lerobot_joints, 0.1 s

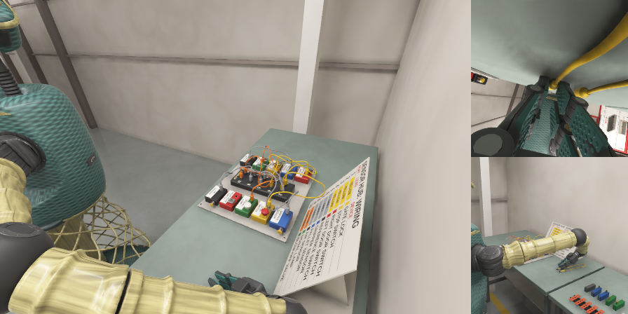R joints 104 48 36 66 -15 -104 40, 698 -453 890, -63 63 -45, -71 -71 0, 14. Torso joints 634. Base. Camera 750 -790 1510, 3 85 -52, 100 -7 -5
{"j1.pos": 104.3, "j2.pos": 47.7, "j3.pos": 35.5, "j4.pos": 65.6, "j5.pos": -14.9, "j6.pos": -104.3, "j7.pos": 40.2, "grip.pos": 12, "t1.pos": 634.1, "forward.pos": 0.0, "left.pos": 0.0, "turn_left.pos": 0.0}

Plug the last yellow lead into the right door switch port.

{"j1.pos": 106.9, "j2.pos": 48.9, "j3.pos": 36.1, "j4.pos": 68.3, "j5.pos": -17.0, "j6.pos": -102.8, "j7.pos": 42.2, "grip.pos": 0, "t1.pos": 634.3, "forward.pos": 0.0, "left.pos": 0.0, "turn_left.pos": 0.0}
